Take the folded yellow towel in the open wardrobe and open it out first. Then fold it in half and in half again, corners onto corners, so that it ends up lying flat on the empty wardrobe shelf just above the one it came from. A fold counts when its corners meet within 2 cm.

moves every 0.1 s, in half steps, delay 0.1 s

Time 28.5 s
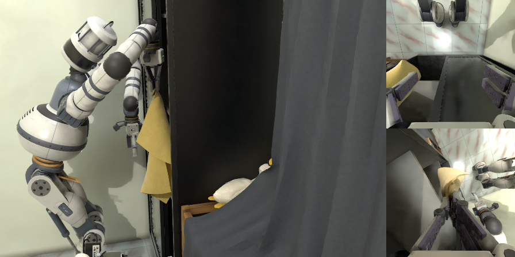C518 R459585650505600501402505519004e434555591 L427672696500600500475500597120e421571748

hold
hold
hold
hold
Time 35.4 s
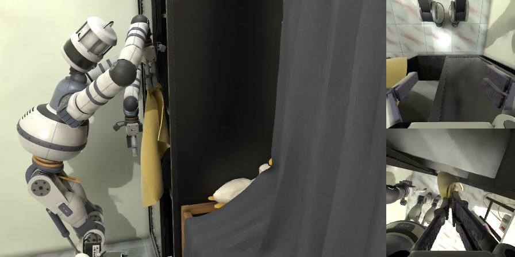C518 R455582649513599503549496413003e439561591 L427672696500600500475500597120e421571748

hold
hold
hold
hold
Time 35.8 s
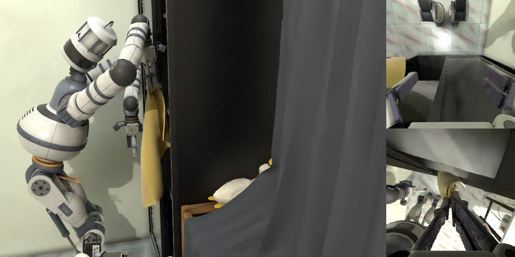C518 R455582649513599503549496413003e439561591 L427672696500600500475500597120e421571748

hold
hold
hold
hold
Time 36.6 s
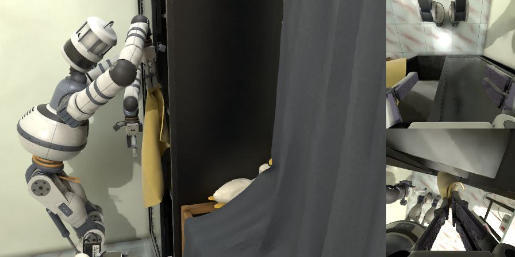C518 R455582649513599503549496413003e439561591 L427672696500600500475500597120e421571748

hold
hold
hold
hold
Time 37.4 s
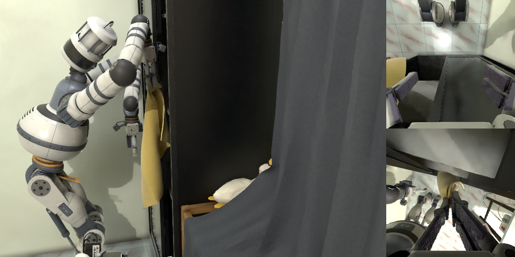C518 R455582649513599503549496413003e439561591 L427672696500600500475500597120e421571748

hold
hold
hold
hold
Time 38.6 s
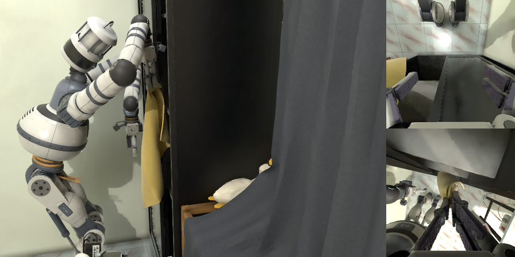C518 R455582649513599503549496413003e439561591 L427672696500600500475500597120e421571748

L503502501
L507506501494496496500
L518516504484492495500e493500521
L524524508473488491500e487500533
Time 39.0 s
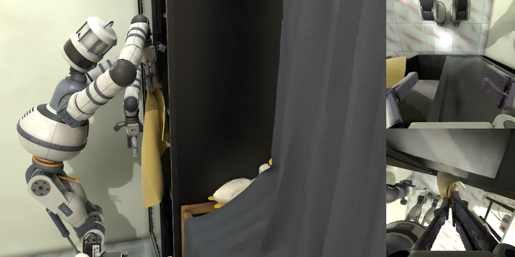C518 R455582649513599504549497413003e439561591 L428673696501600497474503596120e421571749

L526526512463486489500e481502547
L515524513453486492500e475504557
L496516515447486497500e469506563
L471508514444488504500e465506564
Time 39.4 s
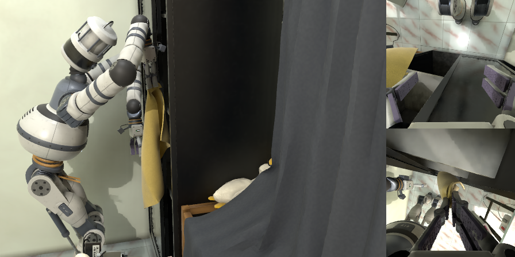C518 R455582649513599504549497413003e439561591 L432678699508595471466530589120e418572757

L450494512445492510500
L435486508450498516500
L436480505457498517500e471504537
L445482503468500516500e479502526
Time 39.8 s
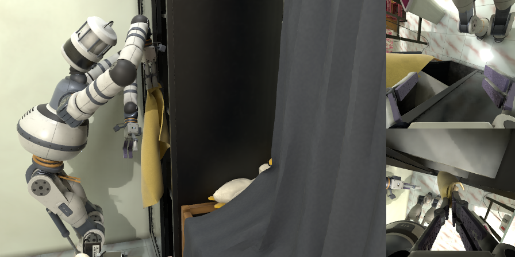C518 R455582649513599504549497413003e439561590 L422677701504579439459557571120e410574770

L462488501479502513500
L482494500
hold
hold
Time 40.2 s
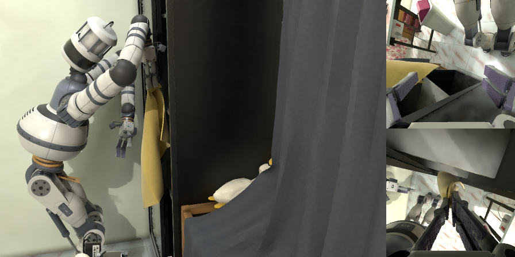C518 R455582649513599503549496413003e439561591 L415674701499571430455562564120e407574774

hold
hold
L501502502
L496510504504504498500
L490526512507510496500
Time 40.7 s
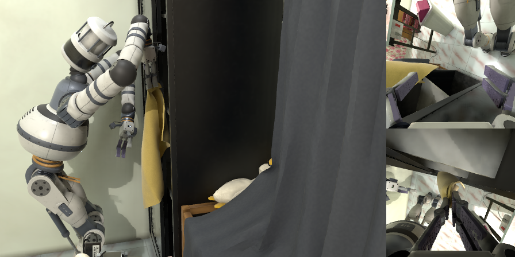C518 R455582649513599503549496413003e439561591 L415674701499571430455562564120e408574773

L485544519513518491500e512528501
L482560527518526487500e513540507
L482574531521532480500
L485586537523538475500
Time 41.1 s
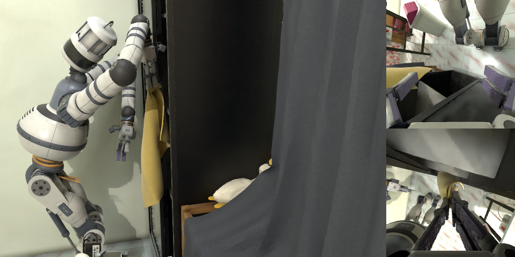C518 R455581649513599503549496413003e439561591 L413682704495577436466559573120e409579774

L489592537524542468500
L497592535523544462500e517566498
L506592526521544456500e515574495
L516584510513542451500e511578495
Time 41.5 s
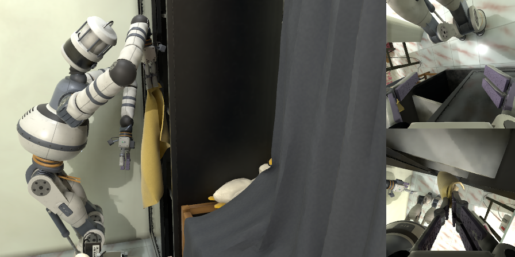C518 R455582649513599503549497413003e439561591 L410701712496587450501550587120e413592774

L520574495507540447500e504582496
L519560479501538444500e497582495
L515544463494534443500e493582495
L511528450488530444500e487578493
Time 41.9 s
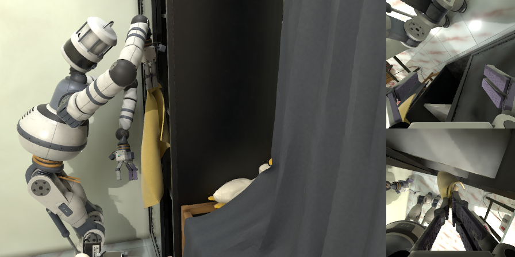C518 R455582649513599503549497413003e439561591 L414716711514588454542537583120e414609773

L500514442481526449500e485574492
L495500440479522454500e481564494
L488492445479518462500e480556496
L485486452479514468500e482548496
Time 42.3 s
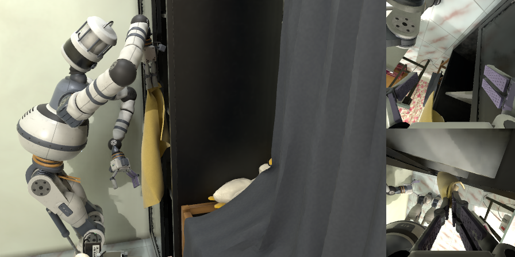C518 R455581649513599503549496413003e439561591 L415720700532574441568525569120e412623771

L486484462481510476500e485536496
L488488472487506482500
L493494486491504491500
hold
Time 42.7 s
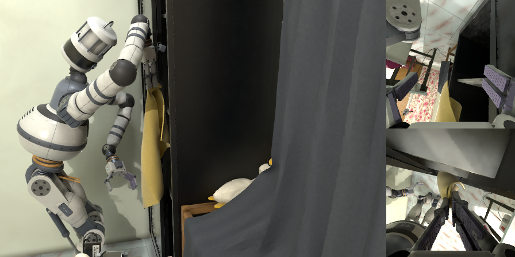C518 R455582649513599503549496413003e439561591 L412717692539559430578520560120e409630770

L500498500
hold
hold
hold
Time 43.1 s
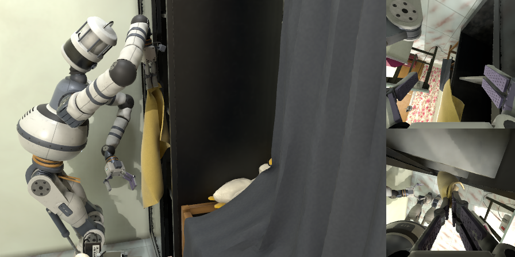C518 R455582649513599503549496413003e439561591 L412717692539558428578520559120e408631771

L516498483490502489488
L530496465478504478477
L536496455473506473500
L536496455471506472466
L538496454471506472500
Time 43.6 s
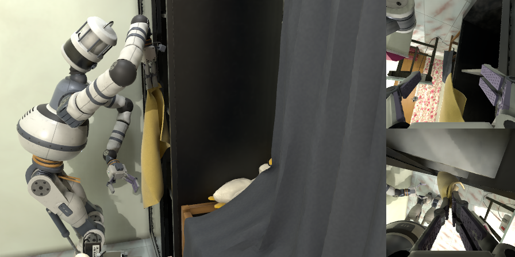C518 R455582649513599503549496413003e439561591 L416717686543544421582517555102e407636768

L536496455471506472490
L538494454473506473500
L538494454473506473487
L538496454473504473500
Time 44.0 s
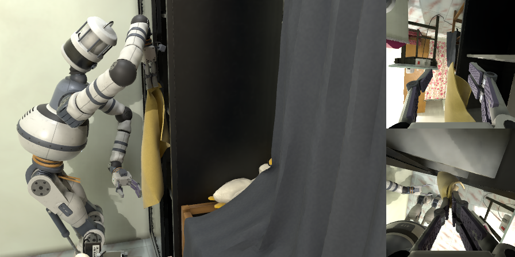C518 R455582649513599503549496413003e439561591 L424716677545519413587511548074e407646758

L539496452471504472487
L539496452471504472500
L536496455474504475500
L523496471485502483500
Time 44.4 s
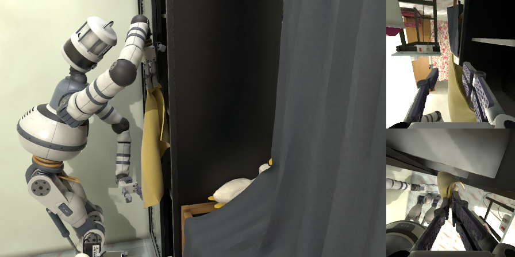C518 R455582649513599503549496413003e439561591 L432715668542492410591503542050e404656743

hold
hold
hold
hold
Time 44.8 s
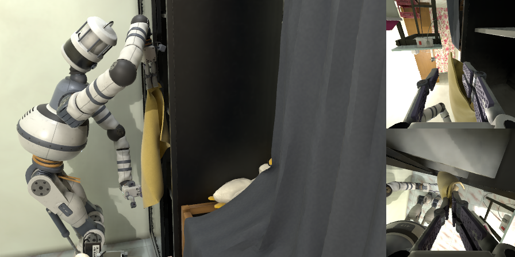C518 R455582649513599503549496413003e439561591 L435714664540482410591499541050e400660735

L511496477
L522492454
L526490445
L522492449
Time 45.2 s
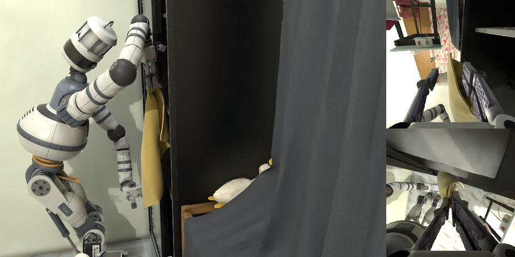C518 R455582649513599503549496413003e439561591 L437713660540483410591499541050e401660732

L518494460
L515496468500500500493
L510498479
L504498489
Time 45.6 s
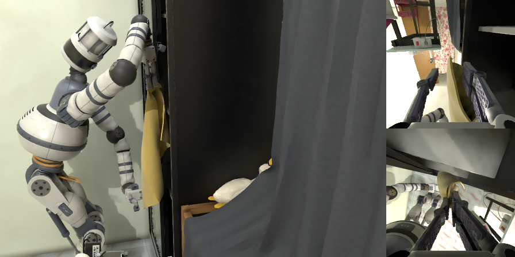C518 R455582649513599503549496413003e439561591 L441712651540482410591499541050e401661726

L501500497501498502500
L500500500
hold
L500500500500500500486
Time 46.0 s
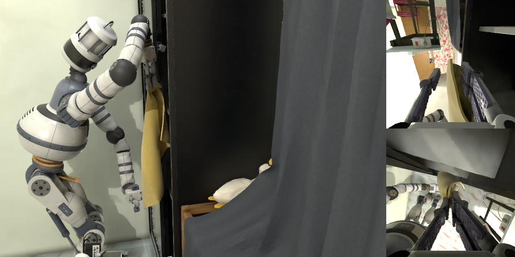C518 R455582649513599503549496413003e439561591 L441712650541483410591500542043e401660725

hold
hold
hold
L500500500500500500485
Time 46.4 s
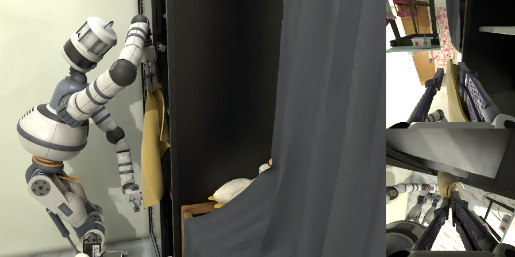C518 R455582649513599503549496413003e439561591 L441712650541483410591500542029e401660725

hold
hold
hold
L500500500500500500493
